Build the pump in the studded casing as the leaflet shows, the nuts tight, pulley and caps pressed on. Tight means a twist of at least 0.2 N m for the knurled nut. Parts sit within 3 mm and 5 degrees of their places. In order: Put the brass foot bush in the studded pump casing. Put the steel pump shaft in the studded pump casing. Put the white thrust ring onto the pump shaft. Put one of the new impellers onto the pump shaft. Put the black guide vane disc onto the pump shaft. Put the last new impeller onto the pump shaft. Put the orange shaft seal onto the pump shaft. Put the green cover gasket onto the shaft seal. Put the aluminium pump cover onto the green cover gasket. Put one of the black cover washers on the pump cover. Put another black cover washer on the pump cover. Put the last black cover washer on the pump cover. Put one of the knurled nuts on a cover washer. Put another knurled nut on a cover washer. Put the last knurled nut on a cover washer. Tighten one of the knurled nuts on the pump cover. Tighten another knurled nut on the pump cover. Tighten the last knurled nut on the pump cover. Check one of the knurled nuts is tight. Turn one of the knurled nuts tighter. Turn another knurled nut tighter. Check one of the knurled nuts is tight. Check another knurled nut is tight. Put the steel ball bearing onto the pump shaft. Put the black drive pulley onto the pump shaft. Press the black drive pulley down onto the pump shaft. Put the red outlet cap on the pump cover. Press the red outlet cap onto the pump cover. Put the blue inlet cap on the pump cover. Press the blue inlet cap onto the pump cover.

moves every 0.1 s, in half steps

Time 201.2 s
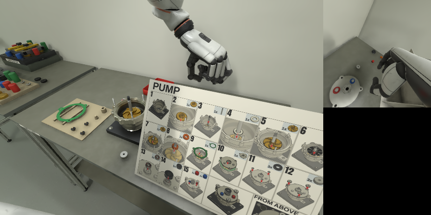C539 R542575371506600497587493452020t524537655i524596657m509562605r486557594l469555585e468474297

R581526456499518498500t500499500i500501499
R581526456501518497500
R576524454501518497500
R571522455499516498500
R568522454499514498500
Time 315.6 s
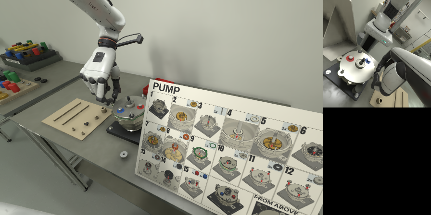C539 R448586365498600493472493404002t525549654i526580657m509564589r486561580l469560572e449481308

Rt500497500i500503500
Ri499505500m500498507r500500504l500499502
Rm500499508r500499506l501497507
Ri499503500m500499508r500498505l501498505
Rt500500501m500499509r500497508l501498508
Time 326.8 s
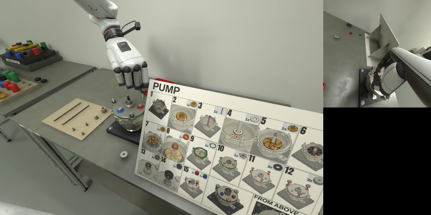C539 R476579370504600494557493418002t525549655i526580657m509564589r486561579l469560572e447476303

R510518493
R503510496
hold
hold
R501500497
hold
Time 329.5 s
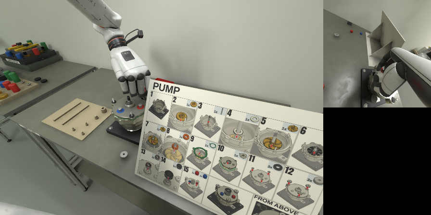C539 R478586369504600494557493418008t524545655i525587657m509562596r486559584l469557576e448477305

Ri500501500m499500509r500498507l500499505
Rm500500503r500500505
Rm500500503r500500503l500500502
R501496497m500500503r500500503l501500502
R501494497t500499500i500501500l501500502
R500490496r500499502l501500502
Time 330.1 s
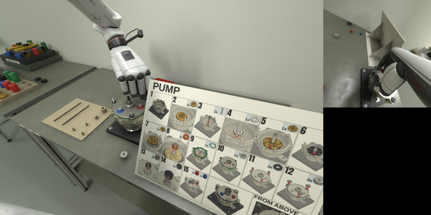C539 R478585369504600494557493418007t524546655i525588657m509561604r486558592l469556582e448477305

R500484496t500498500l500500502
R499478498m500500501r500500501
R499482498i500500499l500499502
R501490497
hold
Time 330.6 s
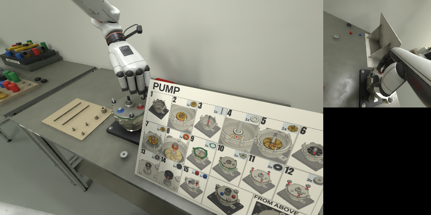C539 R477581369504600494557493418010t524544655i525589657m509561605r486557594l470555585e448475303

hold
hold
R506488508500496500500t500499500i499501500
R514480518500492500500t500498500i499502500
R526480525500486500500
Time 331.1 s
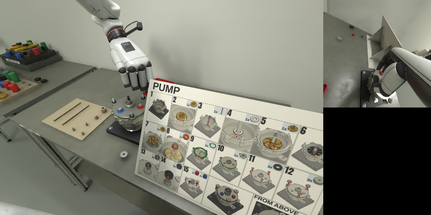C539 R479579371504600494560492421012t524543655i525590656m509561605r486557594l470555585e448476303

R538488530500480500500t500498500i500502500
R550494537500476500500
R561500540502474499500t500498500i500502500
R573502537502472499500
R576502530502470499500t500498500i500502500
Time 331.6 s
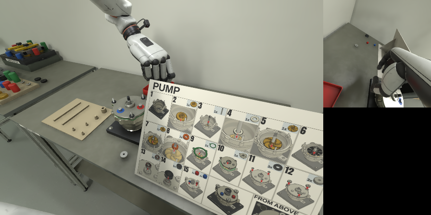C539 R496578382505600494578492438015t524541655i525593656m509561606r486557594l470555585e452479306

R581502526504470498500
R579502518504472498500t500498500i500502500
R578504507502474499500
R576506499502476499500
R578510494504478498500
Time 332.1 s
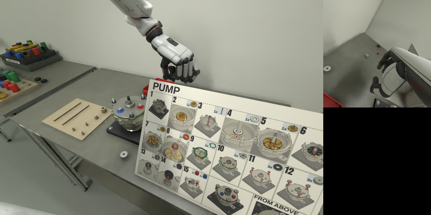C539 R518580385506600496591493459018t524539655i525595657m509561606r486557594l470555585e459479305

R578516489504482498500t500499500
R581522487504486498500
R584528488502486499500
R586534487502486499500
R585540486504486498500t500499500i499501500
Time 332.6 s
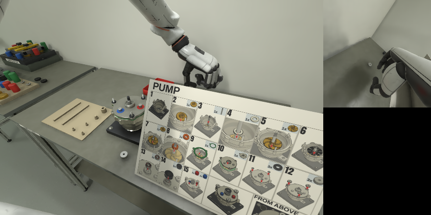C539 R541588383506600497596494473019t524538655i525595657m509561606r486557594l470555585e469480303

R579544484504484498500
R575548484502484499500
R569550485502486499500
R560552485503488496500
R548554489
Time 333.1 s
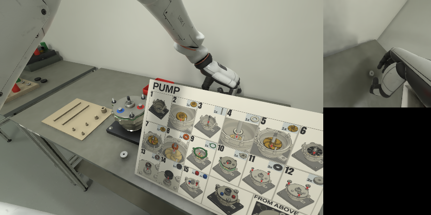C539 R560602379506600498599494486020t524537655i524596657m509561606r486557594l470555585e479485303

R534550492
R521540494502500499500
R513528495
R505514497
R501504497
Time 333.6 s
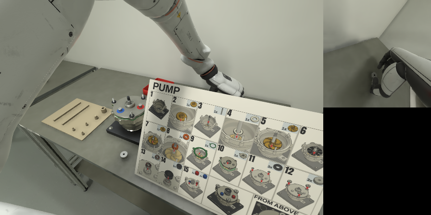C539 R565611379506600499599494486020t524537655i524596657m509561606r486557594l470555585e483491305

hold
hold
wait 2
R497496499
R495496498
hold
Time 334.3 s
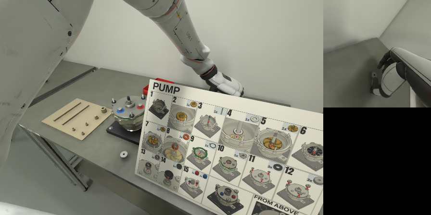C539 R564611378506600499599493486020t524537655i524596657m509561606r486557594l470555585e483491305

hold
R500498500
hold
R499502498
R501510497
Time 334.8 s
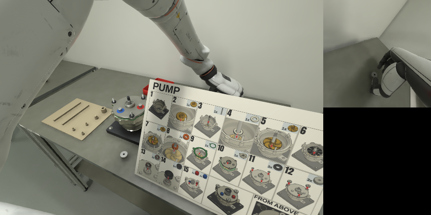C539 R564611378506600499599493486020t524537655i524596657m509561606r486557594l470555585e483491305

R501516497
R499518498
R499514498
R499512498
R499510498
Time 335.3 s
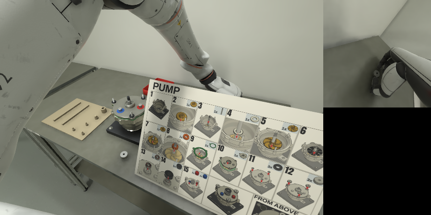C539 R565616378506600499599494486020t524537655i524596657m509561606r486557594l470555585e484494307

R498506496
R498502496
R499500498
hold
R499498498
Rt500504500i500497500
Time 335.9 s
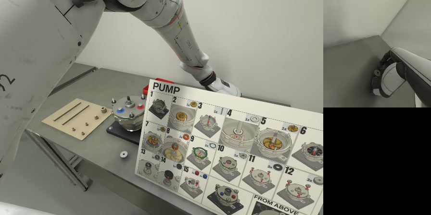C539 R565617378506600499599493486020t524537655i524596657m509561606r486557594l470555585e484494307

Rt500506500i500495500
Ri501495500
Ri501495500
Ri501495500
Rt500501500i500495500
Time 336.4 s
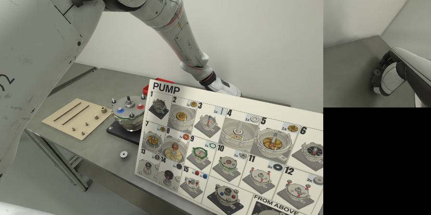C539 R565617378506600499599493486011t524543655i525589657m509561605r486557594l470555585e484494307

Rt500502500i500499500
Rt500501499i500498499m500500499l500500499
Rt501505497i501494496m500500496r500500496l501501497
Rt501509496i502489495m500499495l501501496
Rt501509496m500500495r500500496l501501496
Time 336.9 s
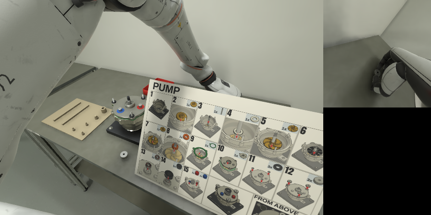C539 R565617378506600499599493486009t524544654i525586656m509561602r486557591l470556582e484494307

Rt501510496i502490496m500500495r500500496l501501496
Rt501511496m500500495r500500496
Ri501490496m500500496r500501496l500501497
Rm500500496r500501496l500501497
Rm500500496r500501496l500501497
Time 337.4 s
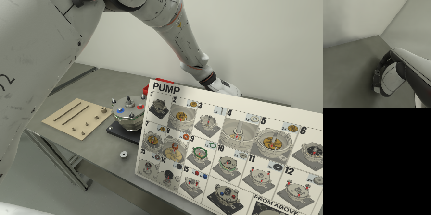C539 R565617378506600499599493486008t524545654i525586656m509561595r486558585l470558577e484494307

Rm500500496r499501496l500501497
hold
Rm500502498r499501497l500501497
hold
Rm500502498r500502498
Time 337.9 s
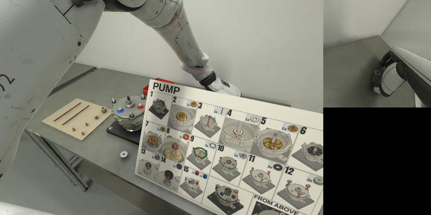C539 R565617378506600499599493486009t524545654i525586656m509563590r486559580l469559572e484494307

hold
R499494498
R499492498
R497488499
R497486499
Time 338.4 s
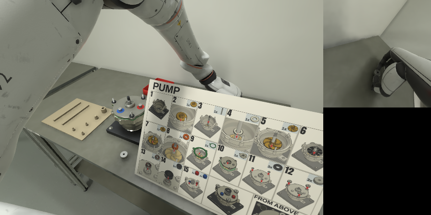C539 R564615378507600499599493486009t524545654i525586656m509564589r486560579l469559572e484494307

R497482499
R499480498
R499478498
R500478500
R500486500
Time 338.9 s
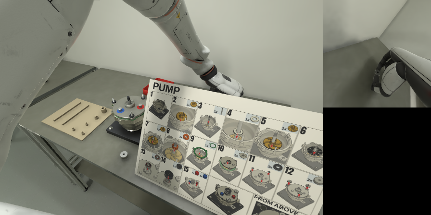C539 R565611378507600499599493486009t524545654i525586656m509564589r486560579l469559572e483491305

R499494498
hold
hold
R495484498
R490470498
R482454500
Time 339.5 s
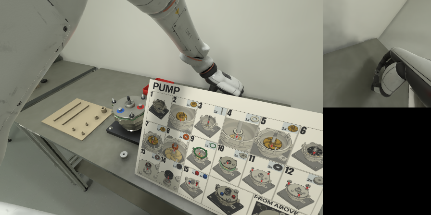C539 R564608378507600499599493486009t524545654i525586656m509564589r486560579l469559572e482489304

R474446502
R464442505
R457444504500498500500
R448448504500496500500
R438452502498496501500
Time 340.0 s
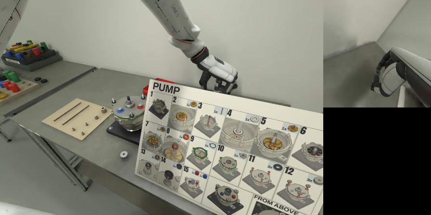C539 R553593380507600500599493487009t524545654i525586656m509564589r486560579l469559572e475479300

R429454503498496501500
R423454504498494501500
R419458504
R416462503499496503500
R413468502499494503500
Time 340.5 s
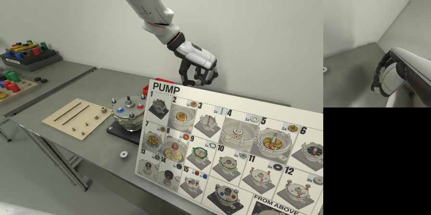C539 R532581381507600500599493491009t524545654i525586656m509564589r486560579l469559572e464470294

R411472501
R414480499498496501500
R417486496498494501500
R418492490499494503500
R418494486
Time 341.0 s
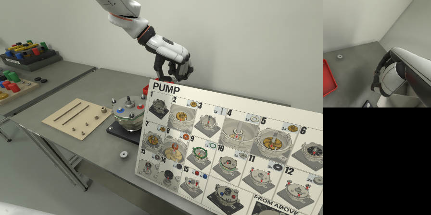C539 R509577381508600500600492497009t524545654i525586656m509564589r486560579l469559572e454464289

R417498475499496503500
R417502466499494503500
R419502461499494503500t503510497r500501500
R425502460498494501500
R438506467498494501500
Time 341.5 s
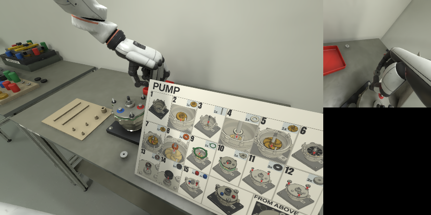C539 R486577372508600500600492501009t525545654i525586656m509564589r486561580l469559572e446459280

R454512476
R469518487
R480522492499500503500
R493516495
hold
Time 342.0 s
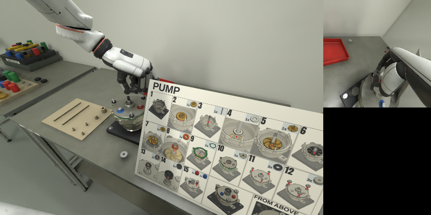C539 R478581369507600500600493503009t525545654i525586656m509564589r486561580l469559572e444459280

hold
hold
hold
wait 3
R504498498
R504500498498500501500
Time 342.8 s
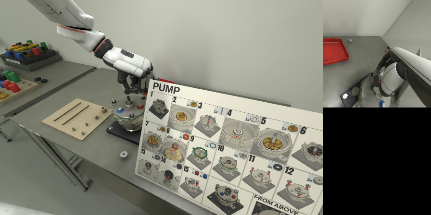C539 R479581369507600500600493503009t525545654i525586656m509564589r486561580l469559572e444459280

R504500498496500502500
R504500498495500503500t501510496
R504500500495500503500
R504500498495500503500
R503500496496500502500
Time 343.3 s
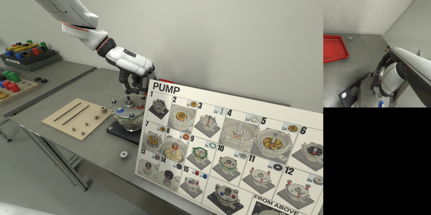C539 R479582369504600495600496503009t525545654i525586656m509564589r486561580l469559572e444460282

R504500498498500501500
hold
R501500497
R501502497
R501502497
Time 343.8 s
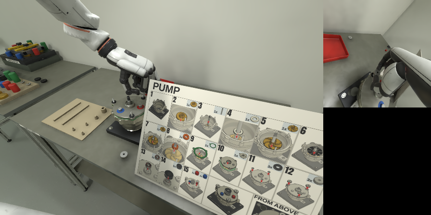C539 R480583369504600494600496503009t525545654i525586656m509564589r486561580l469559572e445460282

R501502497
R501502497
R502504499
R502506499
hold
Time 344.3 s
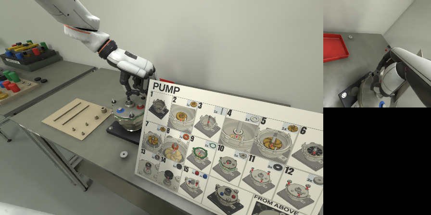C539 R479584369504600494600496503009t525544654i525586656m509564589r486561580l469559572e445461283

hold
hold
R501498497
R499498498
R499500498
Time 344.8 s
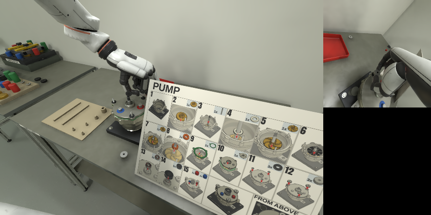C539 R479584369504600494600496503009t525544654i525586656m509564589r486561580l469559572e445461283

R499502498
R499502498
R499502498
R501502497
R501502497
